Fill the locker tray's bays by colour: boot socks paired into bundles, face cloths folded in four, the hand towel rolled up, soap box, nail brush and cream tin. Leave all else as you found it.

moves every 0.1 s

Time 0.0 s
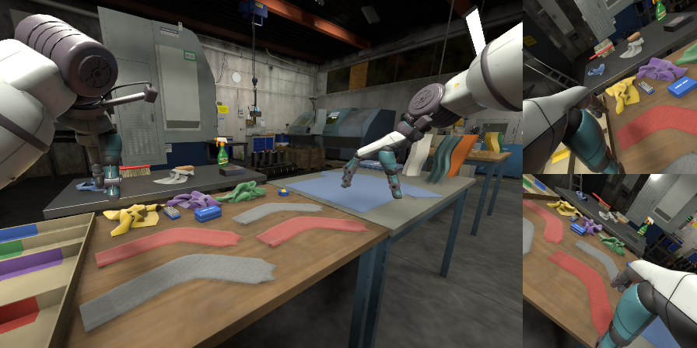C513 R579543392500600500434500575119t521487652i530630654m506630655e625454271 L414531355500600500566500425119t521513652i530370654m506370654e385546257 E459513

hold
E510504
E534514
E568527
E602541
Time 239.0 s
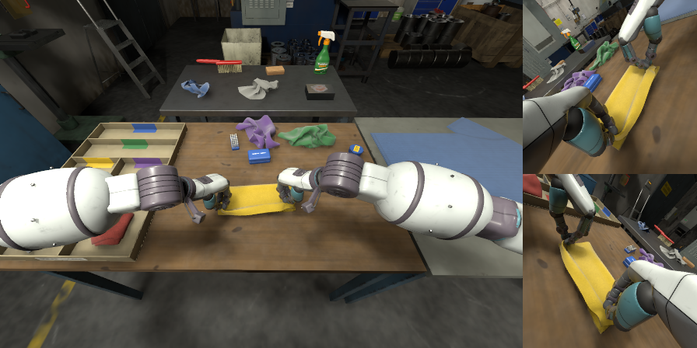C550 R522641339500600499439500579000t521558649i530566652m506566651e645586274 L465642334500600500448500415000t520443650i532432654m506438651e344572269 E500550

R500508501 L499509503i497517493
R499509501 L499509503
R499509503t503515494i499487495 L499508503
R499508503 L499507503
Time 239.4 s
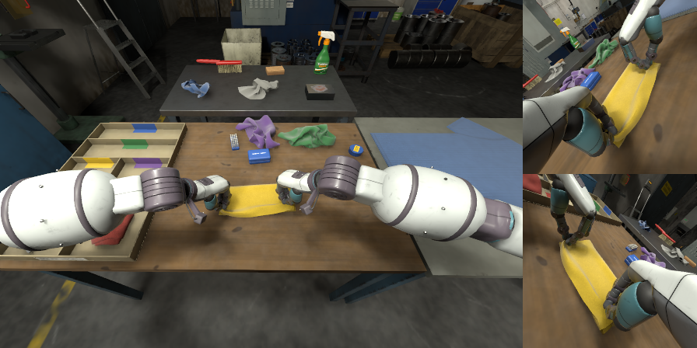C550 R522645340500600499439500579000t521559649i529567653m506566651e644588274 L465645335500600500448500415000t519443650i531432654m506438651e344573270 E500550

R500507502 L499505502
Rt503515493i500486494m500498499
hold
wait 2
L500500500
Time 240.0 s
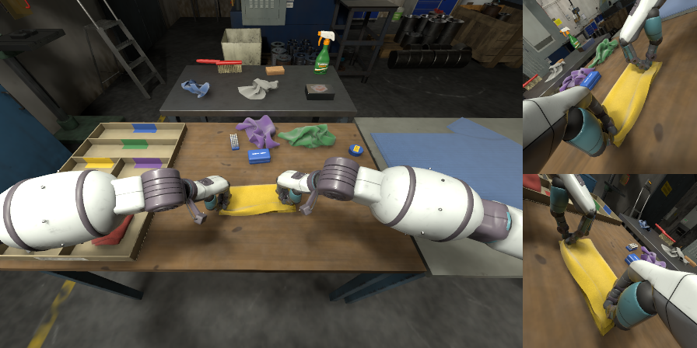C550 R522646340500600500439500579000t521559649i529567653m506566651e644588274 L464646335500600500448500415000t519443650i531432654m506438651e344574270 E500550

hold
hold
hold
L500500500
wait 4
Rt503512495i500488496m500499500 Lt505485494i499515494m500501500
Rt502501499i500496498m500503501 Lt504497499i499507497m500496502
Rt501487503i500505501m500508503 Lt503511503i499497500m499490503
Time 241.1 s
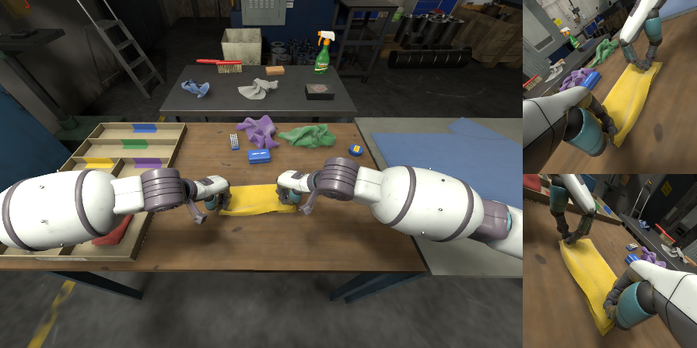C550 R522646340500600500439500579000t521558649i529567653m506566652e644588273 L464645335500600500448500415000t519443650i531432654m506437652e344574270 E500550

Rt500483504i500508502m500509503 Lt502516503i499494500m499490502
Rt500483504i501509502 Lt503516503i499493500m500492501
Rt500487503i501509502 Li500493501m500496501
Rt500492501i501508502 Lt500502501i500495501
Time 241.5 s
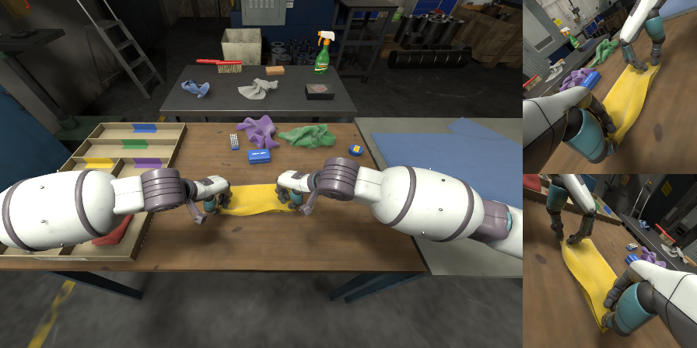C550 R522646340500600500439500579013t521540654i530572654m506575654e644588274 L464645335500600500448500415014t521460653i530426654m506426654e344574270 E500550

Ri500507502 Lt500499500
Rt500495500i500510502m500503500 Lt500502500i500493501m500496500
Rt500495500i500514501m500507500 Lt500506500i500490501m500493500
Rt500498500i500514501m499507500 Li500490500
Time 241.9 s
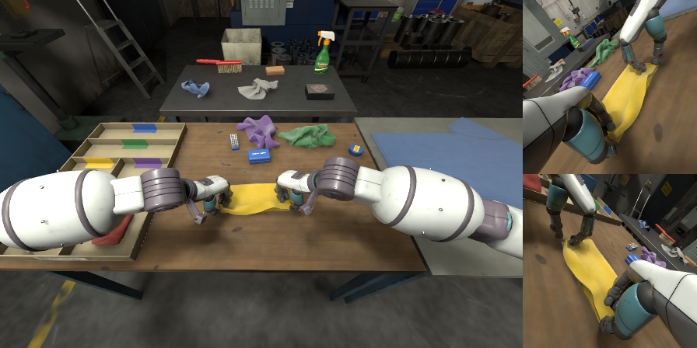C550 R522646340500600500439500579024t521534654i530578655m506578654e644588274 L464645335500600500448500415021t521462653i530420655m506422655e344574270 E500550

Rt500501500i500512501m499506500 L500501501t500503500m500497500
hold
Rt500501499i500505500 Li500498500
Ri500503500 Li500499500
Ri500502501m500498500 Li500500501
